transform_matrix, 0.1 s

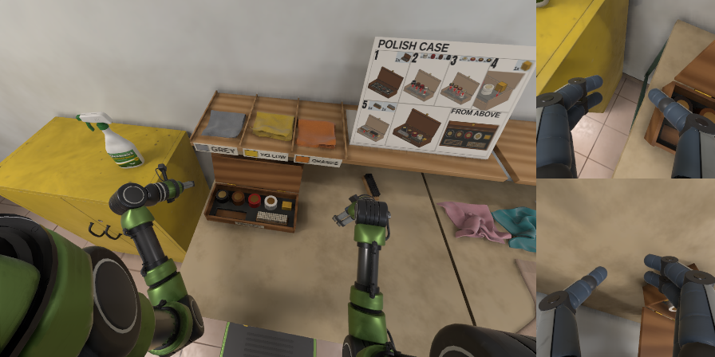R 516 -218 898, 23 24 -94, -77 64 -2, 45, tips 0 -32 146, 12 30 146, -12 30 147. L 510 411 970, 63 23 -74, 34 -94 0, 56, tips 0 37 145, 12 -36 147, -12 -36 147. Base. Camera 105 11 1631, 59 9 -80, 14 -99 0
right matrix: -0.595 -0.772 0.225 0.516 -0.735 0.635 0.238 -0.218 -0.327 -0.024 -0.945 0.898; gripper: 0.045; thumb: 0.000 -0.032 0.146; index: 0.012 0.030 0.146; middle: -0.012 0.030 0.147
left matrix: 0.695 0.339 0.634 0.510 0.252 -0.941 0.227 0.411 0.674 0.002 -0.739 0.970; gripper: 0.056; thumb: 0.000 0.037 0.145; index: 0.012 -0.036 0.147; middle: -0.012 -0.036 0.147
base: 0.000 0.000 0.000

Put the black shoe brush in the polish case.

right matrix: -0.678 -0.672 0.299 0.524 -0.628 0.740 0.240 -0.261 -0.382 -0.025 -0.924 0.897; middle: -0.012 0.030 0.146
left index: 0.012 -0.035 0.146; middle: -0.012 -0.037 0.146
